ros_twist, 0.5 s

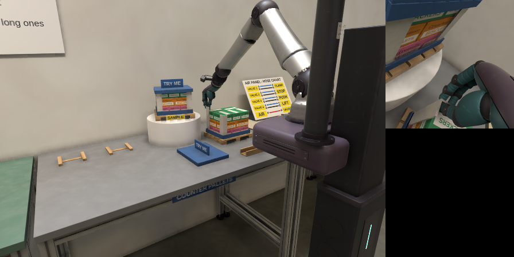R 713 -58 998, 4 -2 -100, 100 -1 4, 0, tips 15 40 124, 24 54 125, 6 54 125, -10 43 56, -22 42 50. Base. Camera -390 695 1275, 82 -48 -29, -51 -86 -3

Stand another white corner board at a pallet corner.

twist: {linear: {x: 0.000, y: 0.001, z: -0.012}, angular: {x: 0.00, y: 0.00, z: 0.00}}
gripper: {position: 0.000}
thumb: {thumb_x: 0.000, thumb_y: 0.000, thumb_z: 0.000}
index: {index_x: 0.000, index_y: 0.000, index_z: 0.000}
middle: {middle_x: 0.000, middle_y: 0.000, middle_z: 0.000}
ring: {ring_x: 0.000, ring_y: 0.000, ring_z: 0.000}
little: {little_x: 0.000, little_y: 0.000, little_z: 0.000}
cmd_vel: {linear: {x: 0.000, y: 0.000}, angular: {z: 0.000}}
